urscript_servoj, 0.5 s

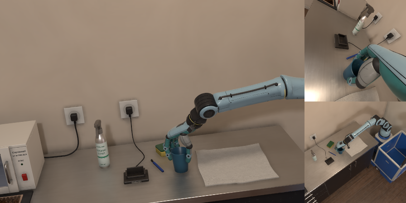R joints -92 36 0 60 -26 55 46, 281 870 64, 0 1 -100, 57 82 1, 55, tips 18 18 148, 26 89 149, 4 93 149, -15 86 145, -33 87 130. Camera -1280 1008 921, 93 -3 -36, -7 -99 -10
servoj([-1.6020, 0.6355, -0.0039, 1.0484, -0.4512, 0.9586, 0.7996])
rq_move(131)
set_thumb([0.018, 0.018, 0.148])
set_index([0.026, 0.089, 0.149])
set_middle([0.004, 0.093, 0.149])
set_ring([-0.015, 0.086, 0.145])
set_little([-0.033, 0.087, 0.130])

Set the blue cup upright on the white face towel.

servoj([-1.5878, 0.4553, 0.0222, 1.2243, -0.3824, 0.8918, 0.6680])
rq_move(165)
set_thumb([0.018, 0.033, 0.146])
set_index([0.025, 0.081, 0.148])
set_middle([0.005, 0.086, 0.148])
set_ring([-0.015, 0.085, 0.145])
set_little([-0.033, 0.088, 0.130])
